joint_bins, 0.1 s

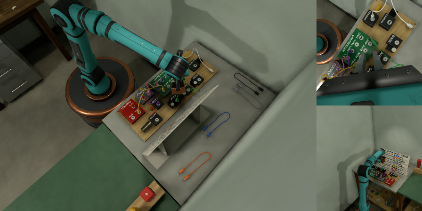R joints -28 8 96 25 88 56, 578 382 136, -36 28 -89, 53 85 5, 21. Camera 1059 23 1019, -39 18 -90, 55 84 -7

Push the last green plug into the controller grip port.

123 129 127 122 129 121 47
